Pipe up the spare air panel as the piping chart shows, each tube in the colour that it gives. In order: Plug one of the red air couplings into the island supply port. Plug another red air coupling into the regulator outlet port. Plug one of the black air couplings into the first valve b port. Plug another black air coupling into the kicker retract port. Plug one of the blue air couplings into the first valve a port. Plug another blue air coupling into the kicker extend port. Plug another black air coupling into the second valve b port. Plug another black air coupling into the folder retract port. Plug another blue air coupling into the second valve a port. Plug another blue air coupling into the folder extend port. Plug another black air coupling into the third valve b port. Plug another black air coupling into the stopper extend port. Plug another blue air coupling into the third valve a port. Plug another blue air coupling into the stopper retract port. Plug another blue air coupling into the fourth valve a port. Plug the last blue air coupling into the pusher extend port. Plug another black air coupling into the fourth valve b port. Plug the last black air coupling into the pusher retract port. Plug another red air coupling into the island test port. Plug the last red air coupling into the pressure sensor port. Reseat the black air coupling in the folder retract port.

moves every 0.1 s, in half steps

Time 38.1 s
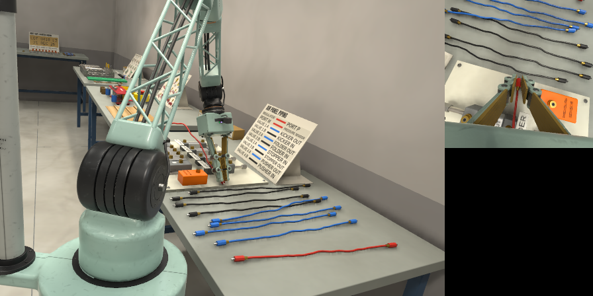C516 R515620567526590464418501443015e480452524

hold
hold
hold
R495480503
R491458508
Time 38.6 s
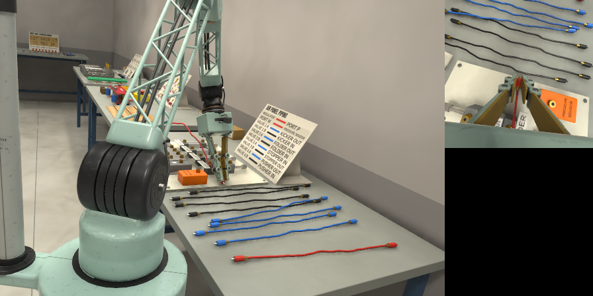C516 R514618567526590464418501443014e479451524

R489434512499498506500
R487420516497494509500
R478406529497492514500
R469404544499488520500
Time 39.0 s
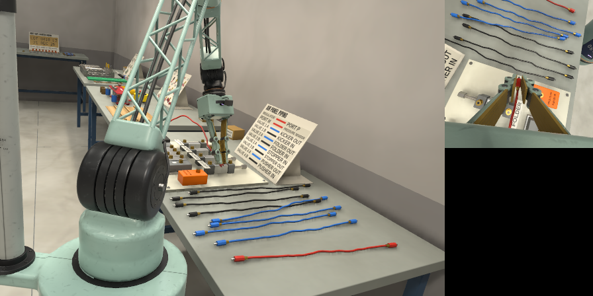C516 R511601571522591465421496439014e477443515

R459422565500484526500
R449446583504482531500
R444468597506480534500
R443484602510478537500
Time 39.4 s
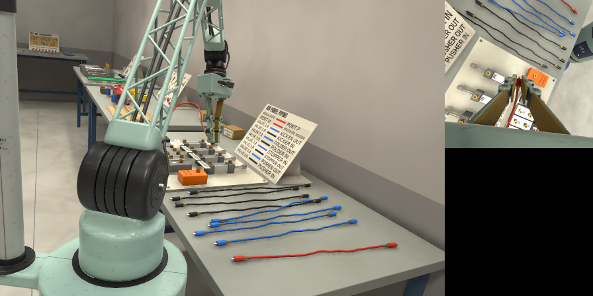C516 R500587588507595469432482429014e477444516

R443498607512476540500
R443502607513476542500
R443506607516476542500
R442506605517474544500
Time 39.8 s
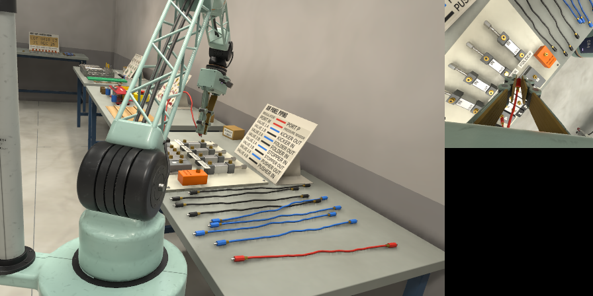C516 R487586611486596475454472416014e480454527

R443506607520474545500
R443506607522476545500
R442508605524478544500
R441508603525480541500
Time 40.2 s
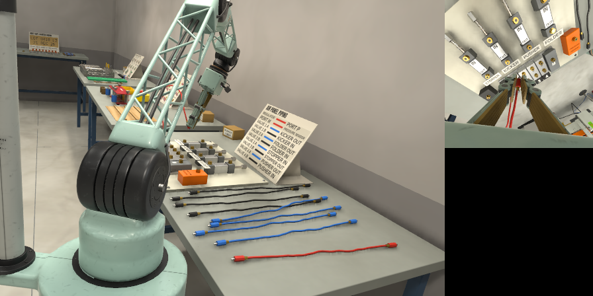C516 R475587634462591482481473405014e485470541

R438510603526480540500
R434510601528482539500
R426512594527486537500
R421514583526488533500
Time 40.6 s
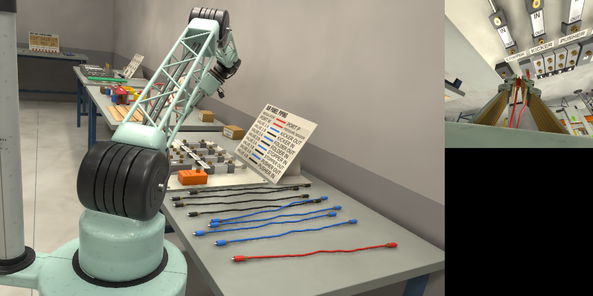C516 R460588656443581489502487401014e487490553

R422526563521490529500
R428536543515492523500
R450548526509496518500
R477556513505498511500
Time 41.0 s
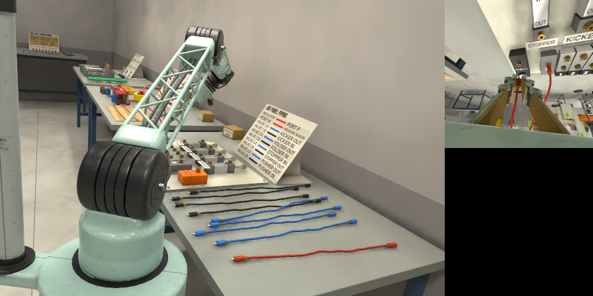C516 R445595666432573491511499401014e484503561

R495552503
R500540500
R502518499
R500506500
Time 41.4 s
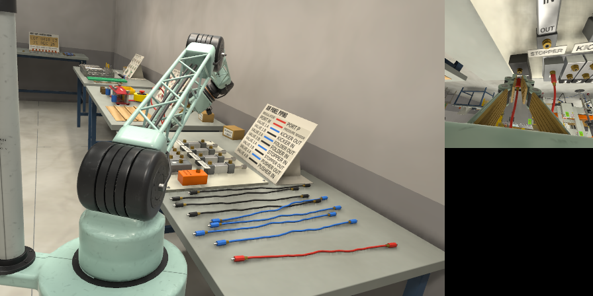C516 R445603667430571492511500401014e485508562

hold
hold
hold
hold
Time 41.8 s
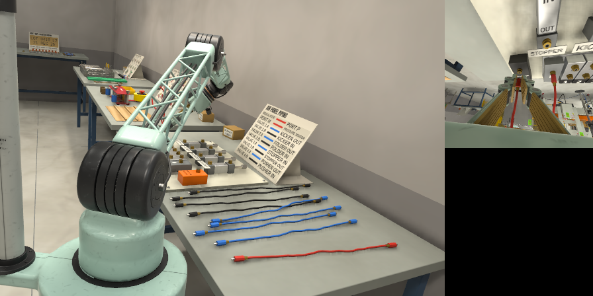C516 R445603666430571492511500401014e485507562

hold
hold
hold
R500504500
R498510501
